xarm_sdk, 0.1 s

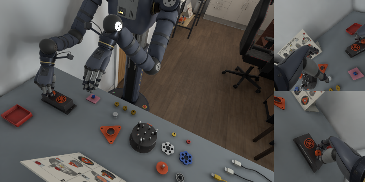R 626 -125 71, 0 -2 -100, 91 42 -1, 14, tips 6 34 125, 23 64 125, 4 63 126, -10 43 56, -22 41 51. L 579 114 242, 0 0 -100, -100 0 0, 96, tips 15 12 123, 21 -106 124, 4 -106 125, -13 -107 122, -28 -104 102. Base. Camera 958 430 675, -67 -23 -70, -44 89 13
right.set_servo_cartesian([625.5, -125.0, 71.0, -179.7, 1.1, 114.8])
right.set_gripper_position(125)
right.move_thumb(6.4, 34.2, 124.9)
right.move_index(23.0, 63.7, 124.6)
right.move_middle(4.0, 63.0, 125.9)
right.move_ring(-9.8, 43.0, 55.9)
right.move_little(-21.8, 41.3, 50.9)
left.set_servo_cartesian([578.8, 113.6, 242.2, -180.0, 0.1, -90.0])
left.set_gripper_position(850)
left.move_thumb(15.0, 12.0, 123.1)
left.move_index(21.1, -105.7, 124.2)
left.move_middle(4.0, -106.2, 125.3)
left.move_ring(-12.6, -106.9, 121.5)
left.move_little(-28.2, -104.4, 102.2)
base.move(0.0, 0.0, 0.0)

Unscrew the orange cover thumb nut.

right.set_servo_cartesian([625.8, -122.2, 70.8, -179.7, 1.1, 124.3])
right.set_gripper_position(5)
right.move_thumb(21.3, 79.7, 101.5)
right.move_index(20.9, 48.6, 119.4)
right.move_middle(4.9, 44.1, 117.0)
right.move_ring(-9.9, 43.2, 55.6)
right.move_little(-20.9, 41.4, 51.5)
left.set_servo_cartesian([579.1, 114.9, 241.2, -180.0, 0.0, -90.0])
